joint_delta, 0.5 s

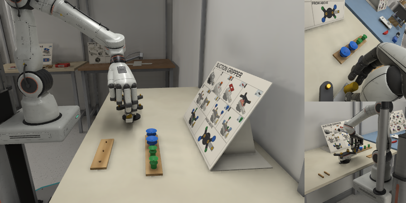R joints 0 -5 129 -62 64 83, 485 -123 941, -1 1 -100, 27 -96 -1, 27, tips 21 42 177, 34 91 178, 9 90 177, -14 58 93, -30 56 84. Torso joints 455. Base. Camera 559 -977 1253, 3 95 -31, 100 -4 -2

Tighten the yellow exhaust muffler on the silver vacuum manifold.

R543431569538322373481t502516497i499490499m500492498r500500498l500500498 B500500500
